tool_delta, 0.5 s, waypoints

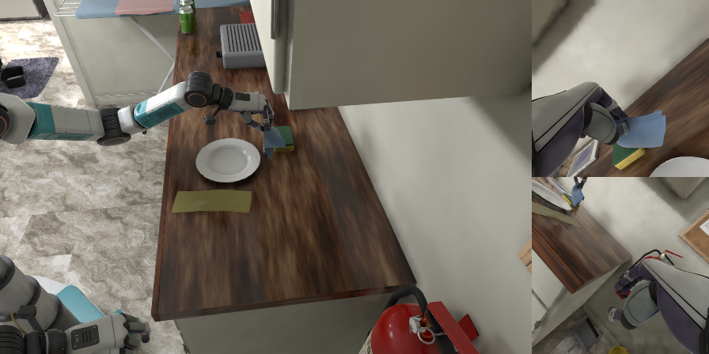R -257 718 250, 28 95 13, 87 -31 39, 32, tips 15 24 122, 23 71 123, 6 71 123, -9 32 78, -18 32 70. L 3 651 823, 44 90 7, -90 44 -5, 0, tips 14 -37 122, 21 -51 120, 6 -52 124, -8 -29 64, -17 -31 56. Camera 785, 0 72 69, 100 0 0

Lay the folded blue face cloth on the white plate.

R500500500500500500501t500500500m500500500r500500499l501501501 L497619520509500499500t505468484i499514494m499516491r500500499l500500501
